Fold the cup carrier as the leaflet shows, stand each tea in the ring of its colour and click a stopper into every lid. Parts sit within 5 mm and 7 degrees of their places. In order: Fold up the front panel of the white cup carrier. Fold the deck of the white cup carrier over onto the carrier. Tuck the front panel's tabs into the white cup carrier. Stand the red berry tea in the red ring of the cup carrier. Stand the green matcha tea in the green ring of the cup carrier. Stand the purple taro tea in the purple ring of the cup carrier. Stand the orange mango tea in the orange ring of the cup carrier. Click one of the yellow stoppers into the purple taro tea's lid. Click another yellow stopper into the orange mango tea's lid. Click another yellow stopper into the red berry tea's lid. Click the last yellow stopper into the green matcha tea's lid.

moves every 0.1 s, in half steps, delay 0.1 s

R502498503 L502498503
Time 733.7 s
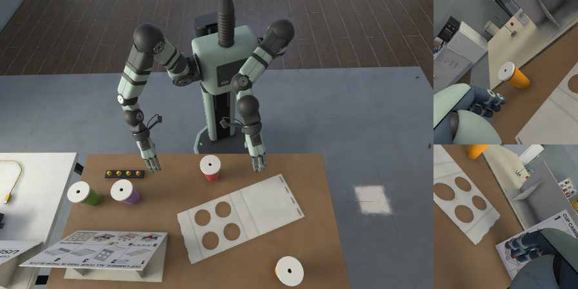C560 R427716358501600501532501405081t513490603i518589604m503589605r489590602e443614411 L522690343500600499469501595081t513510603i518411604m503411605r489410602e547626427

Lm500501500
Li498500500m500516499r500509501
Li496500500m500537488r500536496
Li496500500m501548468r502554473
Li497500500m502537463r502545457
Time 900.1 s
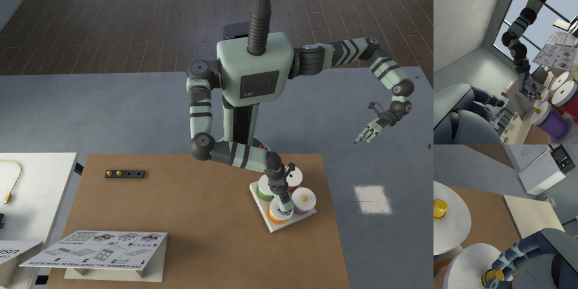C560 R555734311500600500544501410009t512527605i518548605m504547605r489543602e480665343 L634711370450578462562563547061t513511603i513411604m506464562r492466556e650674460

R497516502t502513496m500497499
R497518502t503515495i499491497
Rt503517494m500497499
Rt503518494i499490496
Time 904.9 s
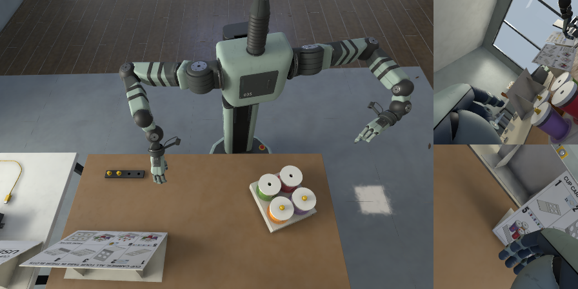C560 R429733348500600500494500400045t513511605i518568605m503568605r489568602e405668434 L634711370450578462562563547061t513511603i513411604m506464562r492466556e650674460

R367510538500516500500
R365510539498516501500
R367510538498516501500
R367510538500516500500
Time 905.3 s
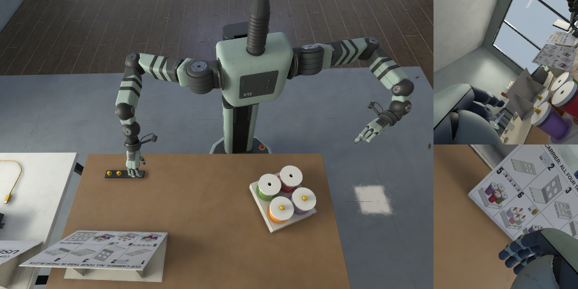C560 R401735356500600500482500402045t513511605i518568605m503568605r489568602e409668446 L634711370450578462562563547061t513511603i513411604m506464562r492466556e650674460

R371516538500516500500
R375524536500516500500
R396538530501512502500
R424554520501508502500e492524472
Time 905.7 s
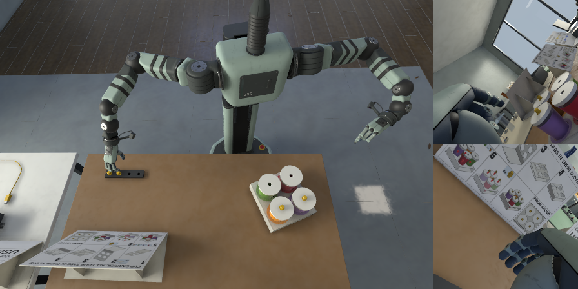C560 R374738364501600500471500404045t513511605i518568605m503568605r489568602e409668445 L634711370450578462562563547061t513511603i513411604m506464562r492466556e650674460

R458576511
R484594505
R498572501
R502532499
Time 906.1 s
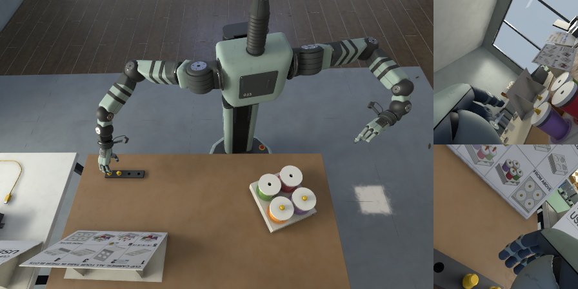C560 R363754367501600500468500405045t513511605i518568605m503568605r489568602e407674439 L634711370451578462562563547061t513511603i513411604m506464562r492466556e650674460

hold
hold
R502498503500502500500
hold
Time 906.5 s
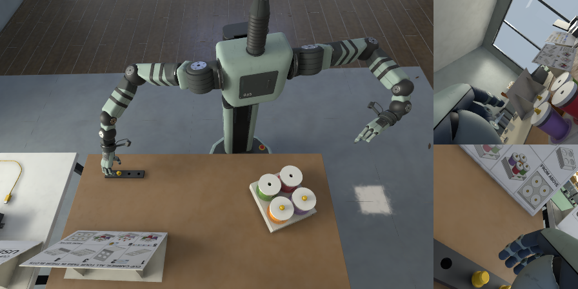C560 R363758367500600500468500405045t513511605i518568605m503568605r489568602e407675438 L634711370451578462562563547061t513511603i513411604m506464562r492466556e650674460

R497508499t500504500i500498500m500497500r500497500
R492528491t500506500i500495500m500495500r500495500
R489544486i500495500m500495500r500495500
R493544488t500505500i500495500m500495500r500495500
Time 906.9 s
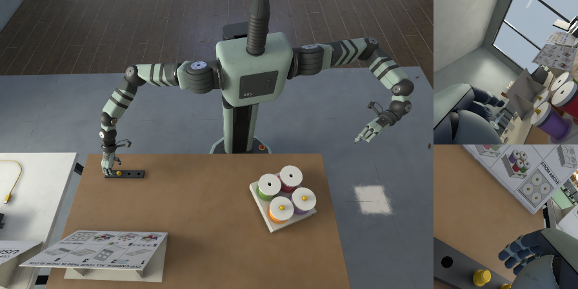C560 R363760366500600500467500406040t513513605i518566605m503565605r489566602e407677436 L634711370450578462562563547061t513511603i513411604m506464562r492466556e650674460

R498534497t500504500i500495500m500495500r500495500
R500518500i500498500m500499500
Rt499500500m500499500r500499500
Rt499501500i500499500r500499500
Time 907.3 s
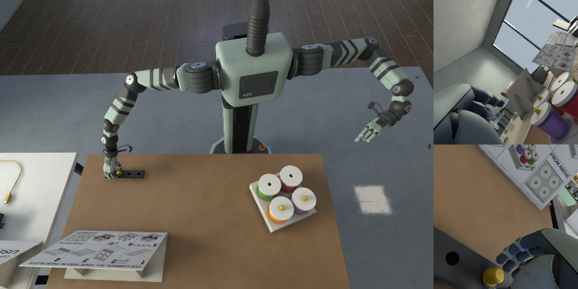C560 R362768365500600500467500406029t513518605i518560605m503560605r489560602e406680431 L634711370451578462562563547061t513511603i513411604m506464562r492466556e650674460

Rt500506498i500496499m500497499r500496500
Rt500503500i500497500m500498500r500497500
Rt500505500i500495500m500495500r500495500
Rr500494500
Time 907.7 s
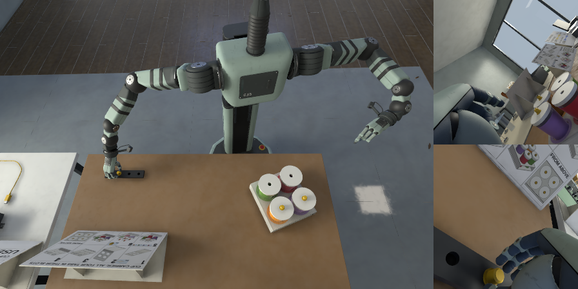C560 R362768365500600500467500406024t513522604i518558605m503558605r489557602e406680431 L634711370451578462562563547061t513511603i513411604m506464562r492466556e650674460

Rt500504500i500495500m500495500
Rt500504500i500495500m500495500r500494500
Rt500505500i500495500m500495500r500494500
Ri500495500m500495500r500494500
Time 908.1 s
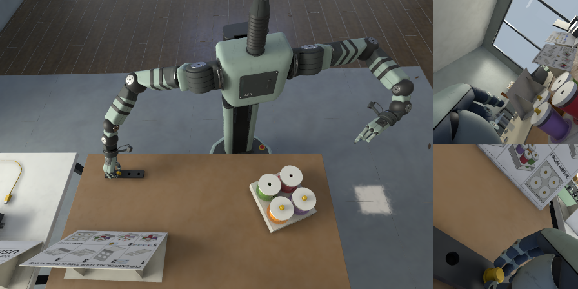C560 R362768365500600500467500406015t513525605i518553605m504553605r489551602e406680431 L634711370451578462562563547061t513511603i513411604m506464562r492466556e650674460

Rt500499500i500499500m500495500r500494500
Rm500495500
R501498502m500495500
R501496502t500509498i500495499m500500499
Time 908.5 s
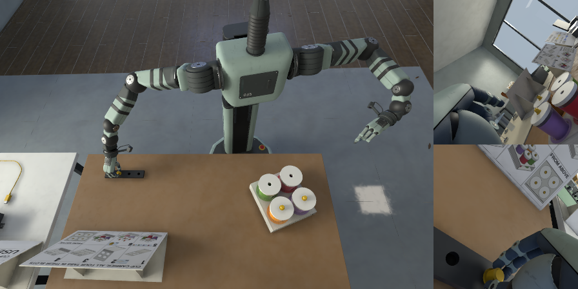C560 R362768365500600500467500406012t513525605i518551606m503548606r489544603e406680431 L634711370451578462562563547061t513511603i513411604m506464562r492466556e650674460

R501490502t501515496i500492498m500500499
R501482502t500512497i500494498
R500472500t501511497i499493498m500497499
R499458503t501512497i499491497m500496498
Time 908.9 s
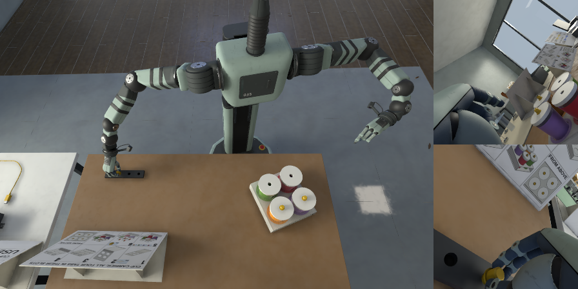C560 R362766365500600500467500406009t512528604i518550606m503548606r489543603e406679432 L634711370451578462562563547061t513511603i513411604m506464562r492466556e650674460

R500452500t502512496e502482520
R501468502
hold
hold
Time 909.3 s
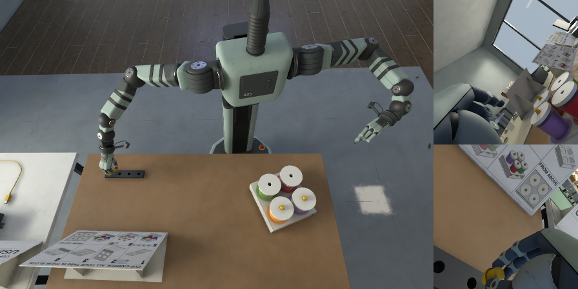C560 R362758365500600500467500406009t512528604i518550606m503548605r489543603e406676435 L634711370450578462562563547061t513511603i513411604m506464562r492466556e650674460

hold
hold
R503456501
R509418499
R532416499500494500500t502512496i499490496
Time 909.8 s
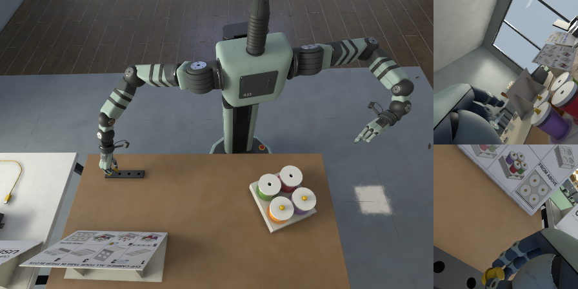C560 R362755365500600500467500406009t512528604i518550606m503548605r489543603e406674436 L634711370451578462562563547061t513511603i513411604m506464562r492466556e650674460

R563436497500488500500t502514495i499489496m501496498
R601456493500480500500t502516495i499488496e516490546
R628472491500476500500t502517494m501495498
R638480489500476500500i499488495
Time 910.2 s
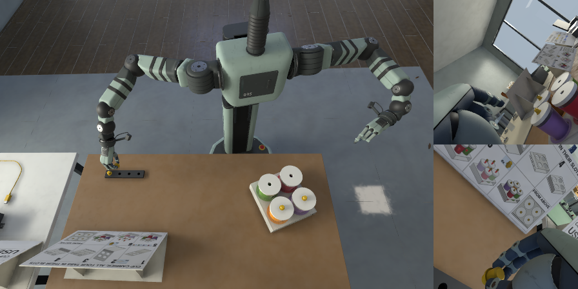C560 R374741364500600500475500403008t512528604i518550606m504548605r489543603e408669445 L634711370451578462562563547061t513511603i513411604m506464562r492466556e650674460

R638484489499476498500
R635486489499474498500
R637488490500474500500
R637488490502474499500e495502491
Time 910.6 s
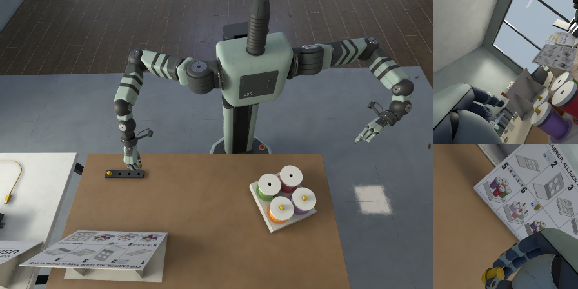C560 R403737361499600500492500400008t512528604i517550606m504548605r489543603e411668450 L634711370451578462562563547061t513511603i513411604m506464562r492466556e650674460

R634488487501474497500
R625486479499476498500
R615486470500476500500
R607486452500476500500
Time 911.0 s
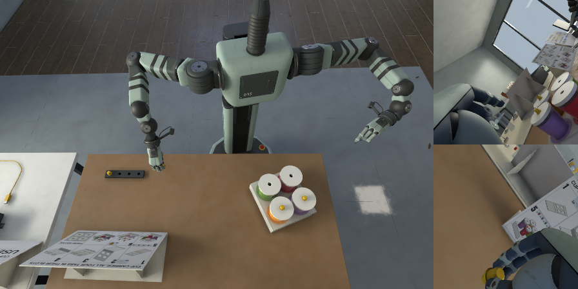C560 R431735358500600500510500401008t512528604i517550605m504548605r489543603e409668445 L634711370450578462562563547061t513511603i513411604m506464562r492466556e650674460

R602486436500474500500
R614486429500474500500t502511497i500490497m500497499
R631486431500476500500
R654486445500476500500
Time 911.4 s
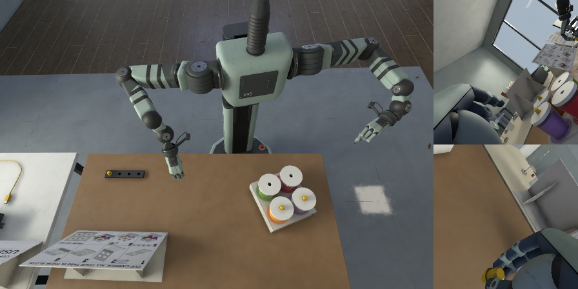C560 R453732346500600500528500404008t513528604i517550606m504548605r489543603e403666419 L634711370451578462562563547061t513511603i513411604m506464562r492466556e650674460

R667486460500476500500
R677484484500474500500
R676484506500474500500t501512496
R666484528497474499500e640470348
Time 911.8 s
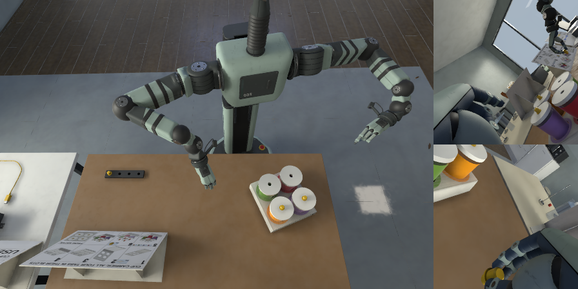C560 R487729336500600501545501410009t513527605i518550606m504547605r489543603e414661378 L634711370451578462562563548061t513511603i513411604m506464562r492466556e650674460

R652486544497476499500t501514495i499490496m500497498e653476378
R635486557499476498500t501512496i499491496
R617486555500476500500i499490496
R616486538500474500500i499491497
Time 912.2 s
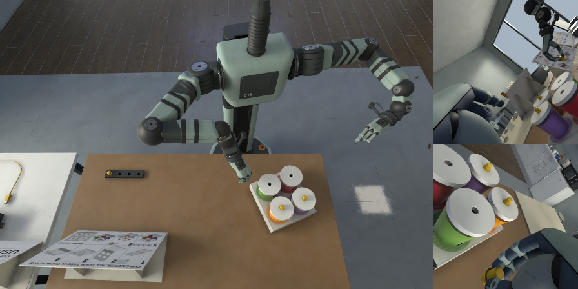C560 R520727343500600500560500420008t512528604i518550606m504548605r489543603e444654351 L635711370450578462562563548061t513511603i513411604m506464562r492466556e650674460

R621486516500474500500m500497499e616496472
R628486500502476499500t502512497
R631488493502476499500
R623492491499476498500t502512496i499490496
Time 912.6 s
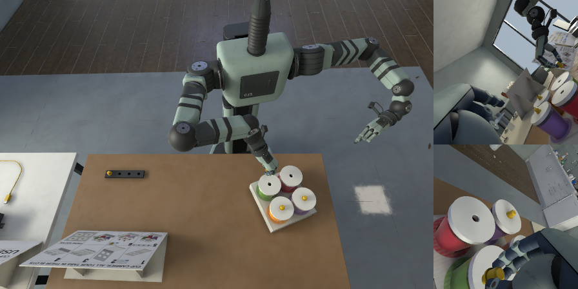C560 R546724348500600500573500432009t512528604i518550606m503548605r489543603e469651344 L634711370450578462562563547061t513511603i513411604m506464562r492466556e650674460

R608502493499478498500t502514495i499489496m500496498e580518501
R570524495499486498500t502516494i499488495e554532500
R529542499499494498500e529536499
R504532500i499487495e511526498
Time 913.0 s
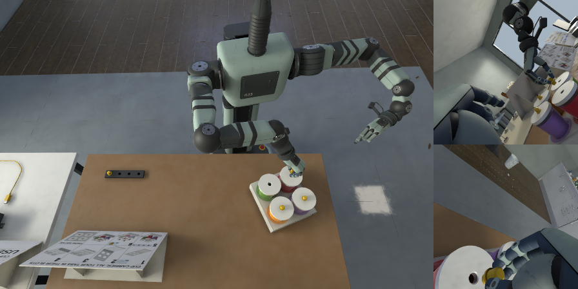C560 R568725346500600500582500443008t513528604i518550606m503547605r489543603e485654344 L635711370450578462562563547061t513511603i513411604m506464562r492466556e650674460

R498512501t501511497i499490497m501497499
R497500502
hold
hold
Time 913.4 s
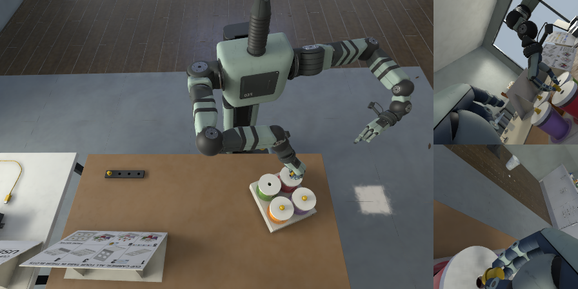C560 R569730345500600500583500444009t513528605i518550606m503548605r489543603e486657344 L634711370450578462562563547061t513511603i513411604m506464562r492466556e650674460

R497504502
R496510500
R496518500
R496522500
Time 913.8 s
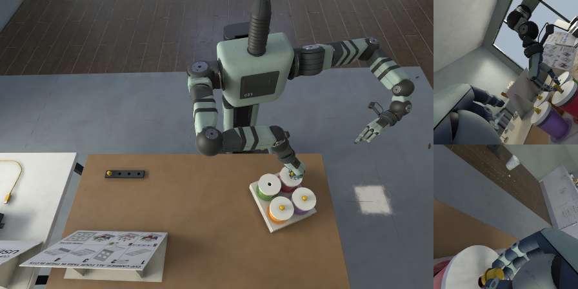C560 R569731345500600500583500444009t513527605i518550606m504547605r489543603e486658344 L634711370450578462562563547061t513511603i513411604m506464562r492466556e650674460

R497522502
R498518501
R498514501
R497516502t503514495i499490496
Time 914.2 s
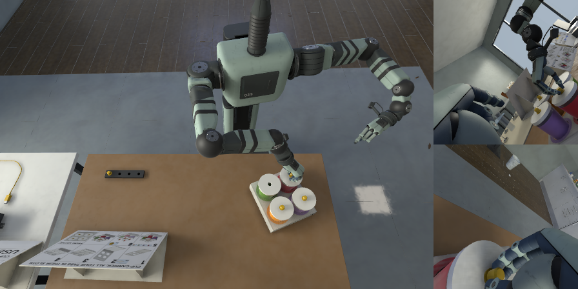C560 R569735345500600500583499444008t512527605i518549606m504547605r489543603e486660343 L634711370450578462562563547061t513511603i513411604m506464562r492466556e650674460

Rt503516494i499490496
R497514502t503518493i499489495
R498508504t503518494i499490496
R496500505
